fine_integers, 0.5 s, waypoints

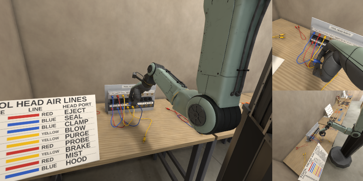R 414 -206 165, 13 33 -93, 69 -71 -15, 2, tips 22 40 128, 25 68 131, 8 54 76, -13 52 67. Base. Camera 104 386 491, 41 -85 -32, -89 -45 6
41357,-20565,16530,-26566,-10388,-3632,157,2217,4035,12841,2493,6808,13088,820,5397,7572,-1340,5213,6702,0,0,0

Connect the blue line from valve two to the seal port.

43140,-24077,18396,-28150,-2760,-4911,0,2363,4632,12621,2577,6256,12837,824,5321,7642,-1339,5222,6704,-19,0,1
